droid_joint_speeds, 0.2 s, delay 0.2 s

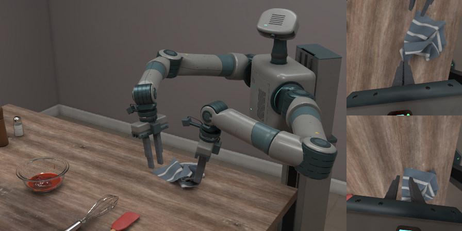R joints 102 -11 -98 61 -67 83 -49, 597 212 49, -11 12 -99, -88 -48 4, 30. L joints 96 75 -84 129 -83 86 28, 475 352 49, 15 -16 -98, -46 -89 7, 2. Torso joints 633. Camera 855 1740 888, -19 -90 -39, -98 21 0

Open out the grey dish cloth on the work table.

[0.00, 0.00, 0.00, 0.02, 0.00, -0.01, 0.02, 0.76, 0.00, 0.00, 0.00, 0.00, 0.00, 0.00, 0.00, 0.98, 0.000]
